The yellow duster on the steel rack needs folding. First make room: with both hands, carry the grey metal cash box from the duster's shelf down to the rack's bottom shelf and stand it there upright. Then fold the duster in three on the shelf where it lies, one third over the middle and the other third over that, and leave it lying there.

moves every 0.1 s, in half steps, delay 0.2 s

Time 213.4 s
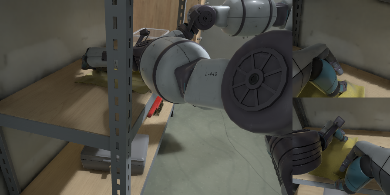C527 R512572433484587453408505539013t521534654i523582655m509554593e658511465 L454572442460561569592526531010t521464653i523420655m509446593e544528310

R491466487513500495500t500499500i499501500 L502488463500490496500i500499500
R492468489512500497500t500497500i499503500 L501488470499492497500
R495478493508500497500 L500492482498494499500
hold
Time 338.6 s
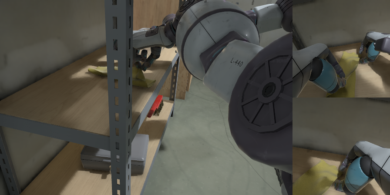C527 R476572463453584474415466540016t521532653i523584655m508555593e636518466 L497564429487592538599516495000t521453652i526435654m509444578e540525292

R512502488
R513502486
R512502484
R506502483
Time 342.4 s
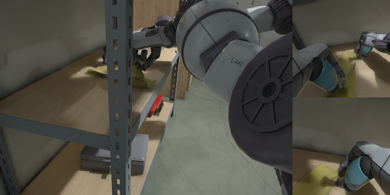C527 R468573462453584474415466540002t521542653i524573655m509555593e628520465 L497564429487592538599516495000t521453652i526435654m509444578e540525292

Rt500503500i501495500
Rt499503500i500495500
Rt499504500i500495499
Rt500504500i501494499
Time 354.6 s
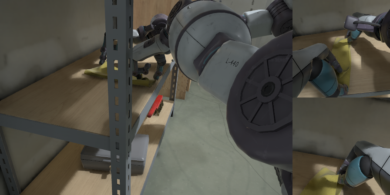C527 R464571456452584475416464540000t519547654i526563655m509556579e625523459 L504572429509592537600493493022t521472653i523412655m509445592e540525292

L521500499500506500500
L521498499499506497500
L520498501499506497500
L520498501501506498500e495498496
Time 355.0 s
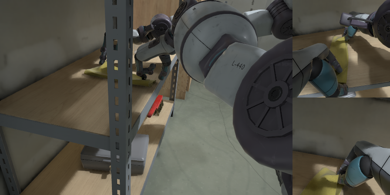C527 R464571456452584475416464540000t519547654i526563655m509556579e625523459 L508572429510592537599493490023t521472653i523412655m509445592e541525292

L521500499500506500500e496498494
L521500499e500498496
L520500501499504497500e502500496
L513500500499504497500
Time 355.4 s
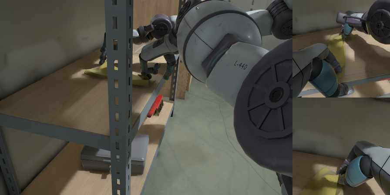C527 R464571456452584475416464540000t519547654i526563655m509556579e625523459 L512572429513592536599492486022t521472653i523412655m509445592e541525291

L509500500
hold
hold
hold
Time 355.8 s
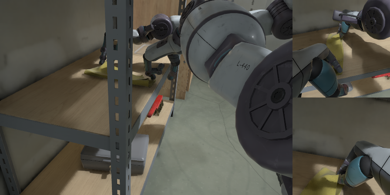C527 R464571456452584475416464540000t519547654i526563655m509556579e625523459 L516572429514592535598491484022t521472653i523412655m509445592e541525290

L501492498t500504500i499497500
L501484498t500507500i499493499
L494476499502498501500t500507500
L483472498502496501500i499495500
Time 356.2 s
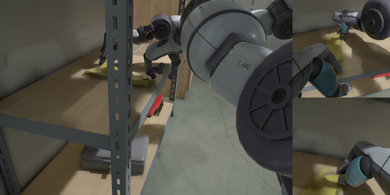C527 R464571456452584475416464540000t519547654i526563655m509556579e625523459 L516571429514592535598491484025t521473653i522411655m509445592e541525290

L472476498501494503500
L462482500499490502500e486496506
L457490502500488500500e488496512
L456496503503486499500e492498512
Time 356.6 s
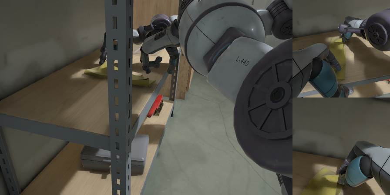C527 R464571456452584475416464540000t519547654i526563655m509556579e625523459 L512566429512592536599492487034t521479653i521404655m509445592e541525290

L468502502503488499500
L479502503503490499500
L488502501
hold
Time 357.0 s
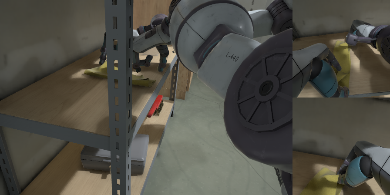C527 R464571456452584475416464540000t519547654i526563655m509556579e625523459 L503565429509592539600491496034t521479653i521404655m509445592e539525293

L500500500
hold
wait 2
L499512502499500497500i500501500
L498526504
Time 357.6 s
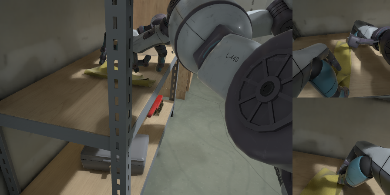C527 R464571456452584475416464540000t519547654i526563655m509556579e625523459 L503565429509592539600492497034t521479653i521404655m509445592e539525293

L498530504499500497500
L497524501
L497516501
L500512500
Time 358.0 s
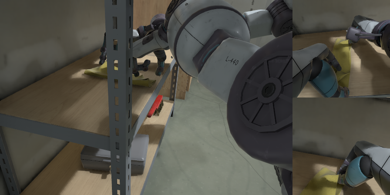C527 R464571456452584475416464540000t519547654i526563655m509556579e625523459 L503570430511592539599490497034t521479653i521405655m509445592e540525294

L500506500
L500502500
hold
hold
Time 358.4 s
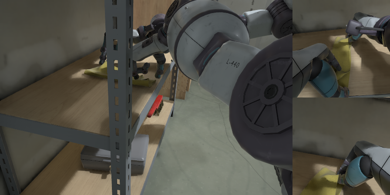C527 R464571456452584475416464540000t519547654i526563655m509556579e625523459 L502572430511592539599490497034t521479653i521405655m509445592e541526294

hold
L500502500
L500504500
L500504500
L500504500
hold
L500504500
